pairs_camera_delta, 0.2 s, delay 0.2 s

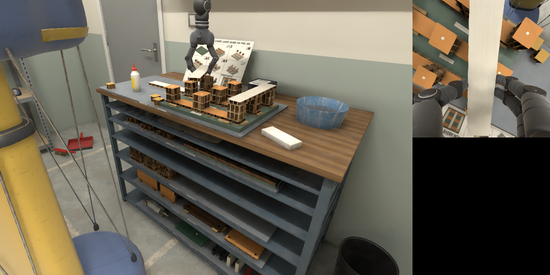R -21 -324 1104, -2 89 46, -98 -10 16, 50, tips 0 -37 176, 15 36 178, -15 36 178. Base. Camera 1267, 1 -89 -46

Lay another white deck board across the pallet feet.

position x=+79 y=+40 z=-74 rotation rx=-0.5 ry=+21.1 rz=+10.8 grip=-15 thumb thumb_x=+0 thumb_y=+16 thumb_z=-4 index index_x=+0 index_y=-14 index_z=-3 middle middle_x=+0 middle_y=-13 middle_z=-3 | base forward=+0 left=+0 turn_left=+0.0
